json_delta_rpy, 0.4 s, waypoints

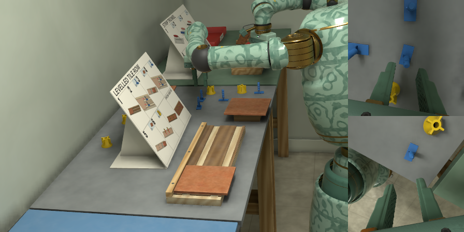R 423 -9 137, 0 0 -100, 96 -27 0, 30. L 595 191 74, 0 0 -100, 90 43 0, 30. Base. Camera -862 1685 799, 68 -62 -38, -70 -71 -10

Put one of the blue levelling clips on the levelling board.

{"right": {"position": {"x": 17.6, "y": 11.2, "z": -50.2}, "rotation": {"roll": 0.1, "pitch": -0.1, "yaw": -26.1}}, "left": {"position": {"x": -0.1, "y": 0.0, "z": -0.3}}, "base": {"forward": -0.1, "left": 0.2, "turn_left": 0.0}}
